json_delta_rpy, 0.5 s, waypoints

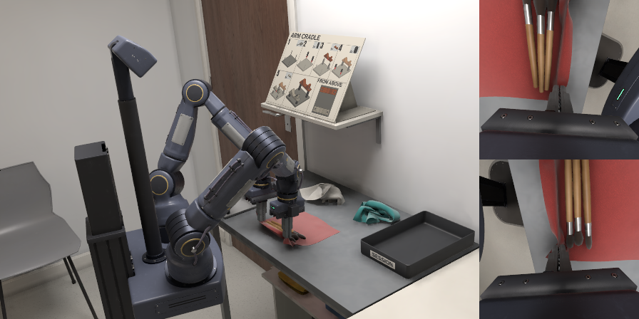R 405 -70 44, -9 -3 -100, 96 26 -10, 2. L 365 78 46, -10 -3 -99, -96 -26 10, 2. Base. Camera -104 -1548 913, 23 91 -35, 95 -28 -11

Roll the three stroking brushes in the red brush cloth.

{"right": {"position": {"x": 22.9, "y": 5.2, "z": 9.6}, "rotation": {"roll": -1.8, "pitch": 7.1, "yaw": -0.1}, "grip": 0.00}, "left": {"position": {"x": 23.0, "y": 6.2, "z": 8.5}, "rotation": {"roll": -2.1, "pitch": 7.1, "yaw": -0.1}, "grip": 0.00}}
